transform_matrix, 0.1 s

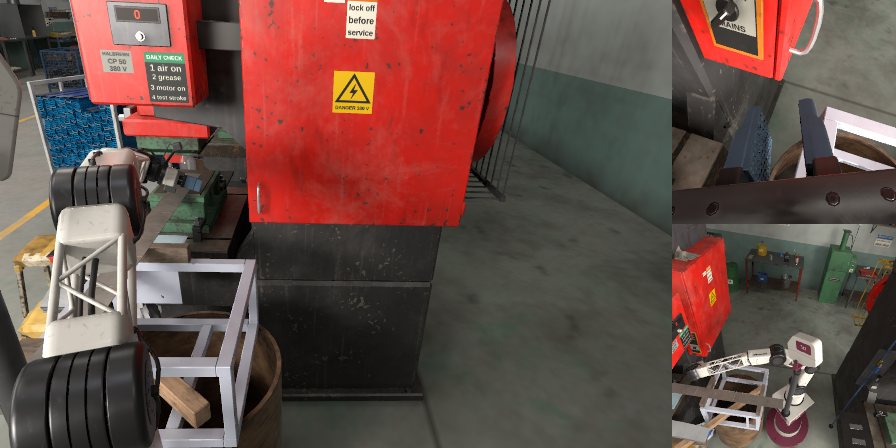R 575 672 1195, 79 -47 -40, -39 -88 27, 26. Camera -93 -522 1714, 68 59 -44, 67 -74 5
matrix: 0.479 -0.387 0.788 0.575 0.055 -0.883 -0.466 0.672 0.876 0.266 -0.402 1.195; gripper: 0.026

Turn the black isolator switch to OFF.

matrix: 0.230 -0.590 0.774 0.613 -0.130 -0.807 -0.576 0.688 0.964 0.032 -0.263 1.183
